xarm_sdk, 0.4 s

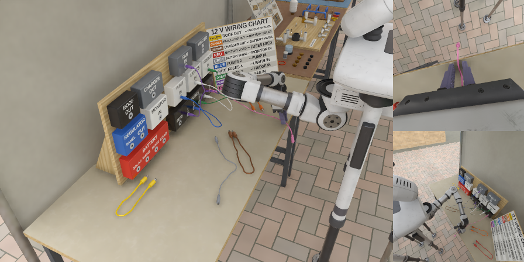R 459 -252 18, -27 1 -96, 3 100 0, 18. Base. Camera 145 1166 1051, 39 -69 -61, -88 -46 -4
arm.set_servo_cartesian([459.4, -251.7, 18.2, 179.8, -15.6, 178.1])
arm.set_gripper_position(142)
base.move(0.0, 0.0, 0.0)

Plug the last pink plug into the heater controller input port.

arm.set_servo_cartesian([459.6, -250.7, 16.0, 179.9, -15.5, 178.1])
base.move(-0.1, 0.0, 0.0)
